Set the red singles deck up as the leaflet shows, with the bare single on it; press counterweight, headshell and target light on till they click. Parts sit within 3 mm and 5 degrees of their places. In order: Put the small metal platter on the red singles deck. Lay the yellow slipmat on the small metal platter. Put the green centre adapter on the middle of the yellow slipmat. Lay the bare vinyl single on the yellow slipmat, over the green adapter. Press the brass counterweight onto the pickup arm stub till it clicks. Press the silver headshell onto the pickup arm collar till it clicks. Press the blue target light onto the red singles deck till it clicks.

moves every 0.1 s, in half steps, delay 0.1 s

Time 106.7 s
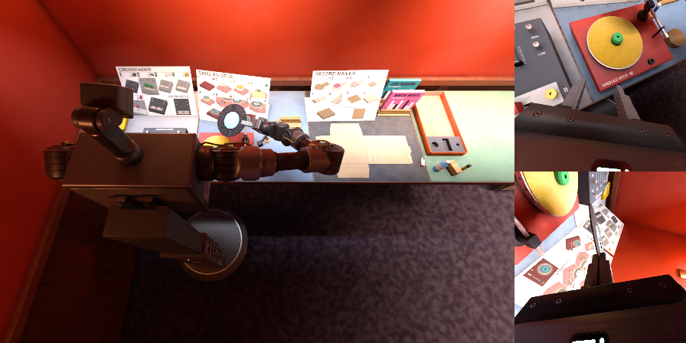C566 R479757432414528542458413474001e566702354 L409775385535579551583500444052e321756381

R462522464490526518500
R460524463490528518500
R458526461490528518500
R461526459490526516500
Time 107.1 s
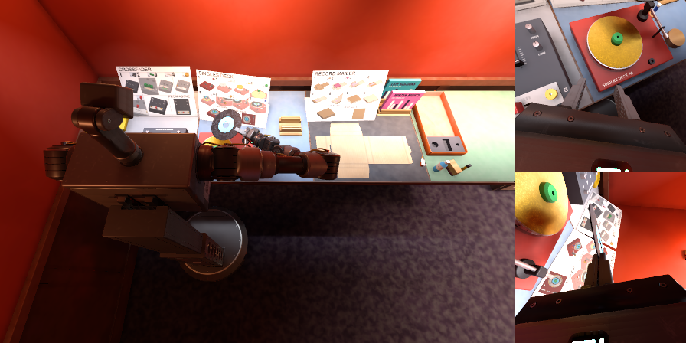C566 R470762424421520558468406489001e564709351 L409775385535579551583500444052e321756381

R462528462491524514500
R463530464493524515500
R460536461493526515500
R460538457493528515500
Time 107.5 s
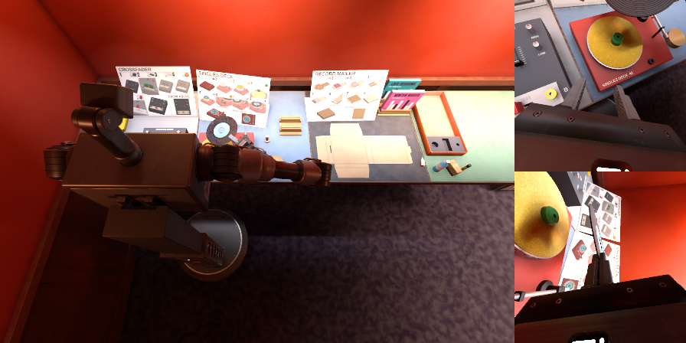C566 R463768417430516570477403499001e560720346 L409775385535579551583500444052e321756381

R463538458494526513500
R469536462496524511500
R467540461497524509500
R463544458496526511500
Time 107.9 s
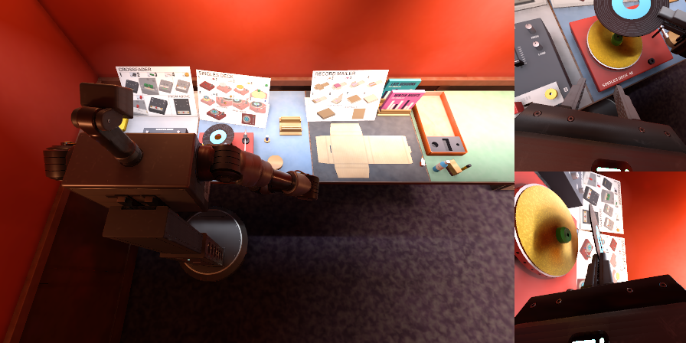C566 R456776409442514580485401506001e550736338 L409775385535579551583500444052e321756381

R467542461497524509500
R473540468497522508500
R479544476498516506500e443544468
R482548483499512504500e452536480
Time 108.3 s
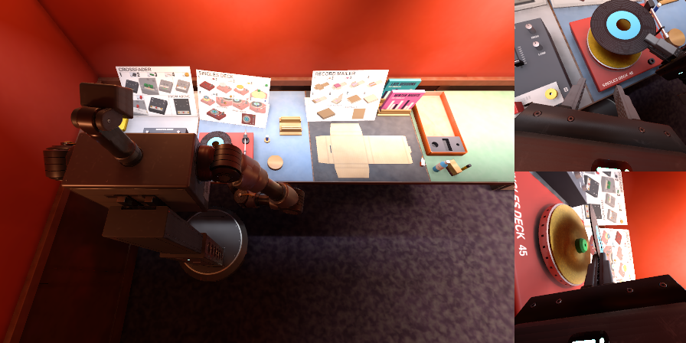C566 R449784402455512588493401510001e537749327 L409775385535579551583500444052e321756381

R490534492499506502500
hold
hold
hold
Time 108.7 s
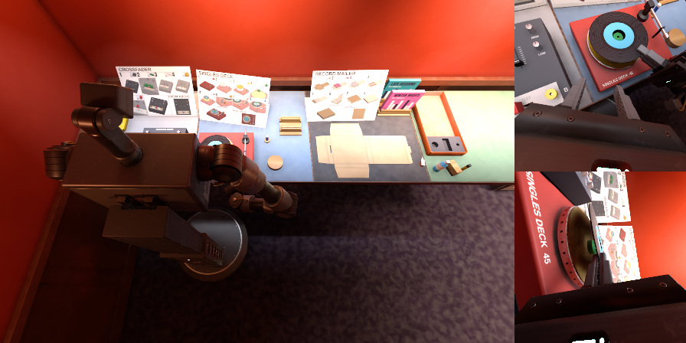C566 R448790400458512590495401511001e530754325 L409775385535579551583500444052e321756381

hold
R505506504
R509512505
R507516504
R502516501
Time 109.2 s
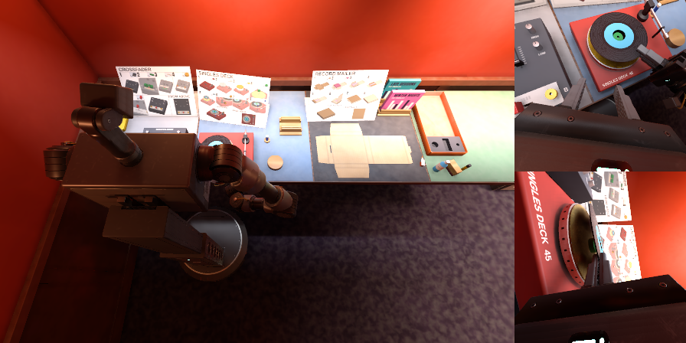C566 R449791401458512590495401511001e531754325 L409775385535579551583500444052e321756381

R501516498501502503500
R501512498503502503500
R499510497504500501500
R499506497504500501500
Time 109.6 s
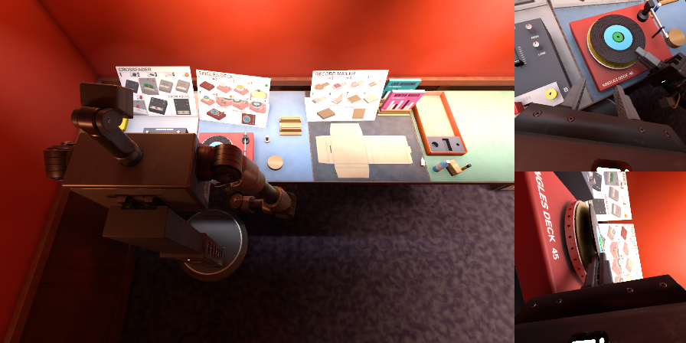C566 R449794401459510590496401510001e529755324 L409775385535579551583500444052e321756381

R501506496
R503504497
R504502499
R503502503
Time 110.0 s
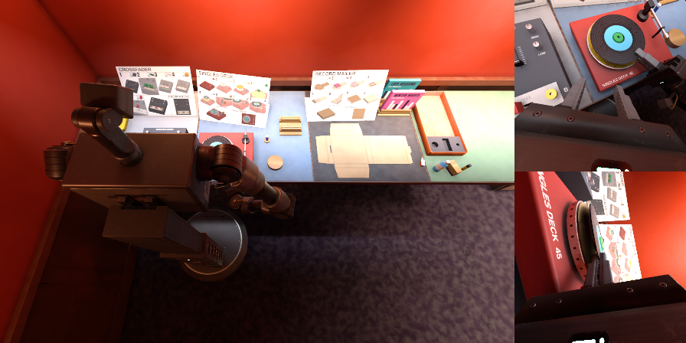C566 R449794400458508591497400507001e528756324 L409775385535579551583500444052e321756381

R501502504
R499502504
R496504499
R495504496500500500500
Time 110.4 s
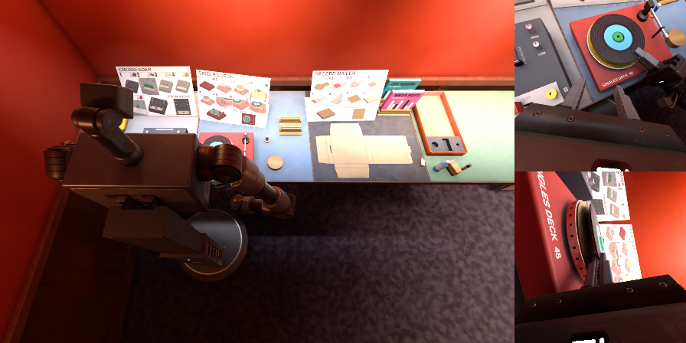C566 R449794401458508591497400507001e528756324 L409775385535579551583500444052e321756381

R500504494
R504504495
R506504500
R506504502498500499500
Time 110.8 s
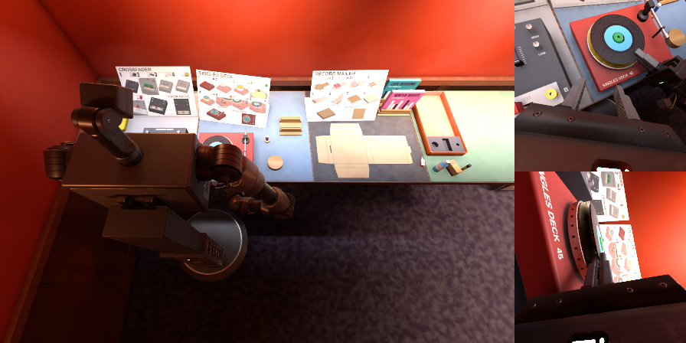C566 R449795400458506591498400506001e528756324 L409775385535579551583500444052e321756381

R502506501500500500500
R498508499
hold
hold
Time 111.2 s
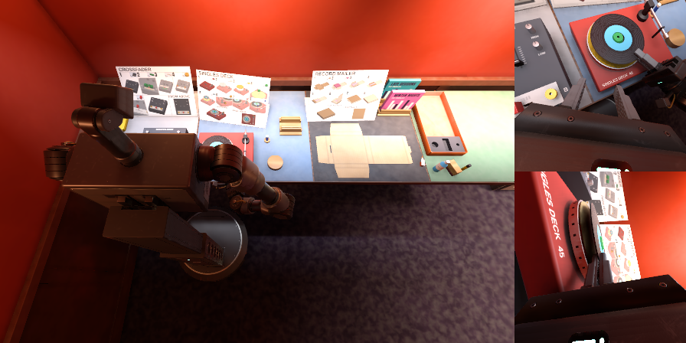C566 R449795400458505591499400504001e527756324 L409775385535579551583500444052e321756381

hold
R498502499
R496502501
hold
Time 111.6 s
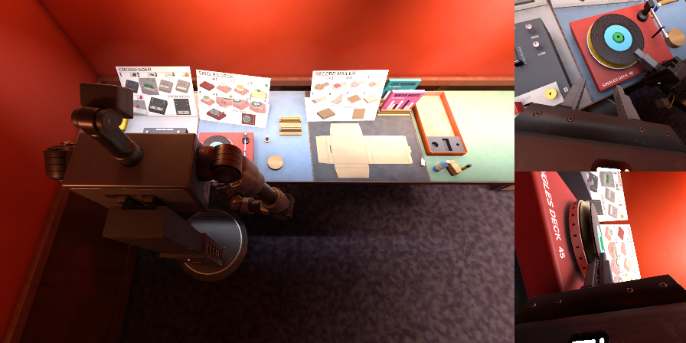C566 R449795400458505591498400505001e527756324 L409775385535579551583500444052e321756381

R496504501
R496504501
hold
hold
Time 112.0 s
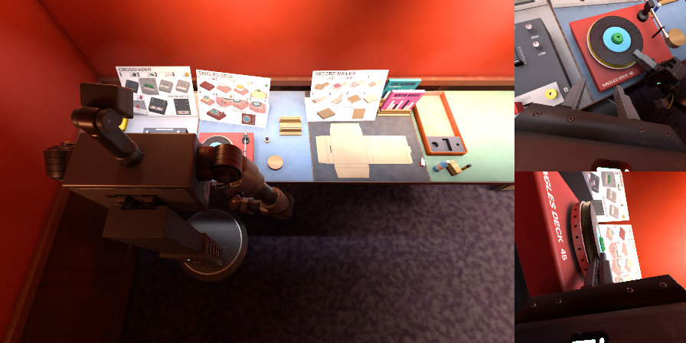C566 R448796400458506591498400505001e526757324 L409775385535579551583500444052e321756381

hold
hold
hold
R500496500500500500514
R500494500500500500509
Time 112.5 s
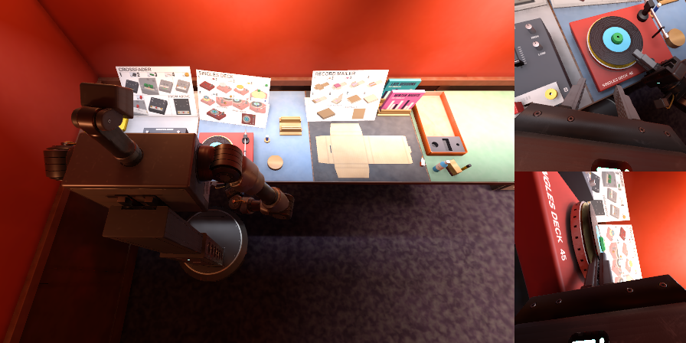C566 R448796401458506591498400506001e527757324 L409775385535579551583500444052e321756381

hold
R501502498
R506502489
R512502477
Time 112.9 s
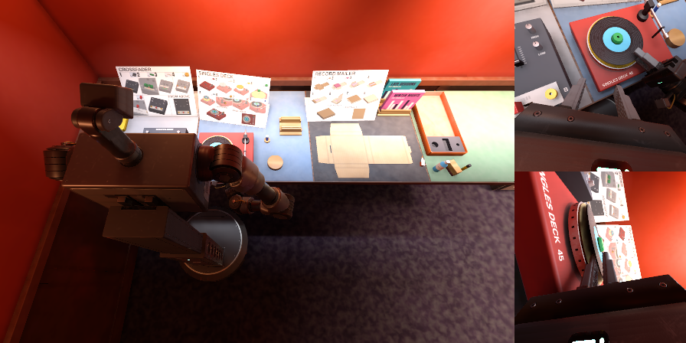C566 R448795400458506591498400506010e527756324 L409775385535579551583500444052e321756381

R516502465
R519498458
R517492455500500500500
R517484455e519482481
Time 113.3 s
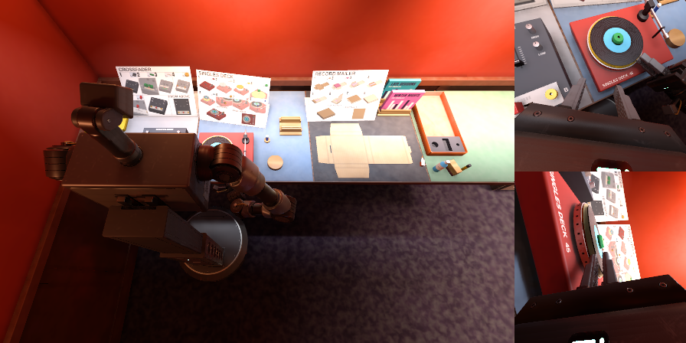C566 R451795394458507591498400506010e529755320 L409775385535579551583500444052e321756381

R512478460
R508476463
R505476468
R502476469
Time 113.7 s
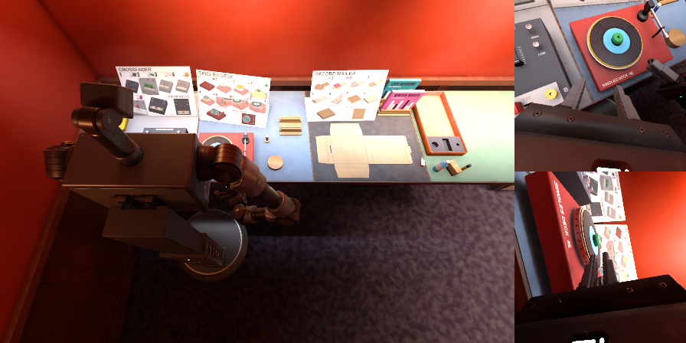C566 R454791386458507591498400506010e532751316 L409775385535579551583500444052e321756381

R501476471
R503476473
R499478477
R497478478
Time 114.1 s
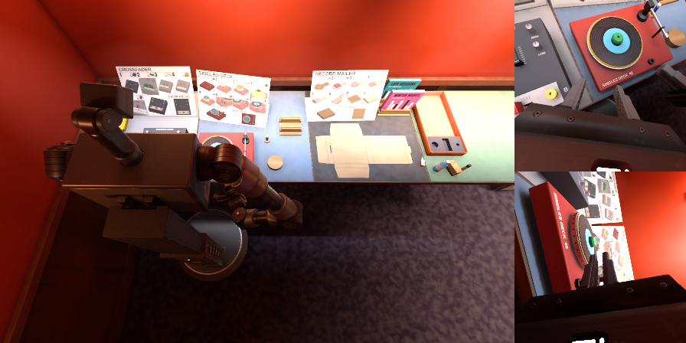C566 R454786380458506591498400506010e534748313 L409775385535579551583500444052e321756381

R495476477
R494476479
R496484486
hold
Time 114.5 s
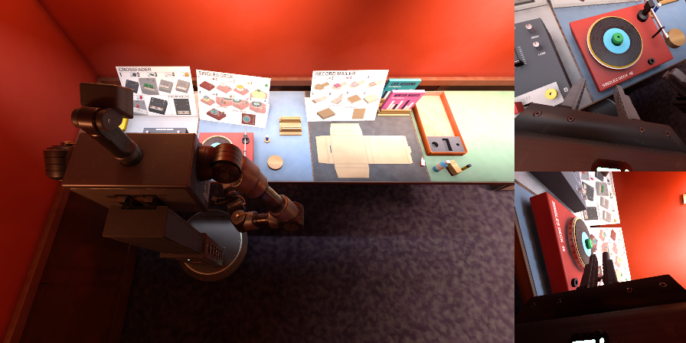C566 R453782376458506591498400506010e536746310 L409775385535579551583500444052e321756381

hold
hold
B496500504
B485500517
B471499535
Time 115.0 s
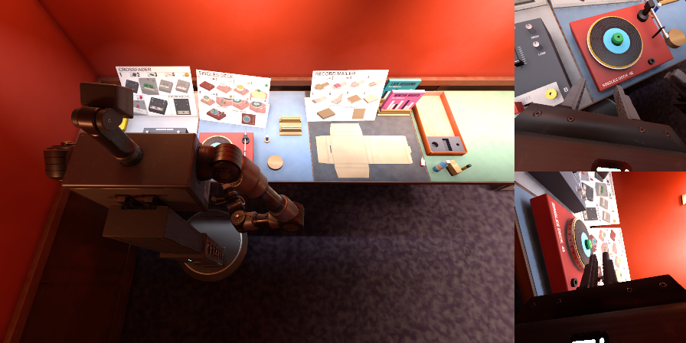C566 R453781376458506591498400506010e536746310 L409775385535579551583500444052e320756380

R496498492 B458498549
B448497559
L499496491 B444497562
B446497561
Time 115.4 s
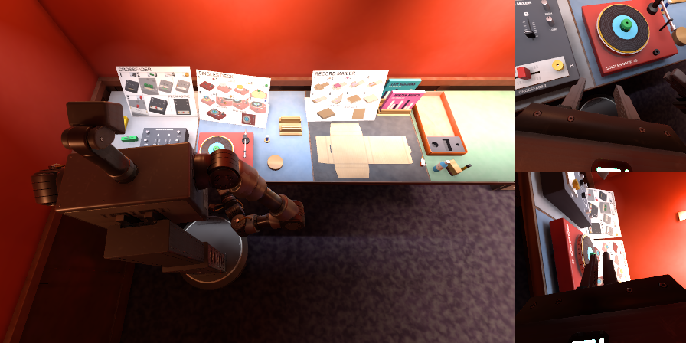C566 R445781365446506584497400505010e537746311 L401776367528579555590499456052e314756351

B455498552
L502502507 B466499539
R499502508 B480500523
B493500505
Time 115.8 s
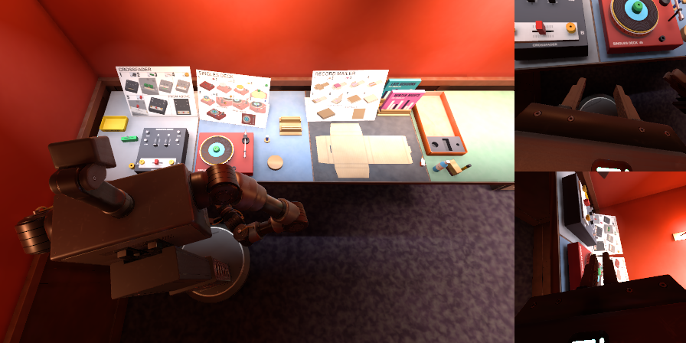C566 R439781349433506574496400504010e538746311 L395775344519578559596500470052e312756315

R500500506 B496500490
L500502506 B491500477
R503500499 L503500499499500502500 B485500464
B480501451
